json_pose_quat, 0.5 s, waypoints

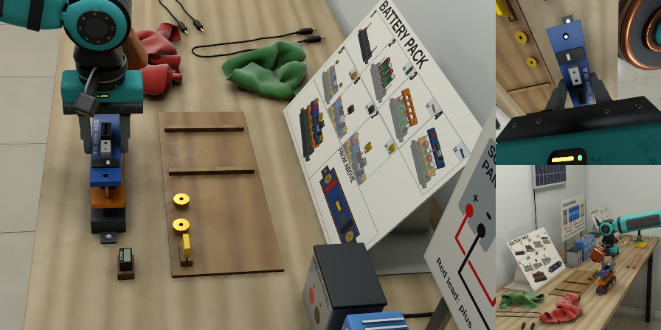R 592 0 108, 1 0 -100, -100 -4 -1, 43. Camera 648 -741 719, 17 74 -65, 99 -13 11
{"arm": {"position": [0.592, 0.000, 0.108], "rotation": [0.002, -0.720, 0.694, -0.002], "gripper": 0.043}}

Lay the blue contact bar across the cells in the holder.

{"arm": {"position": [0.593, 0.000, 0.093], "rotation": [0.002, -0.720, 0.694, -0.004], "gripper": 0.033}}
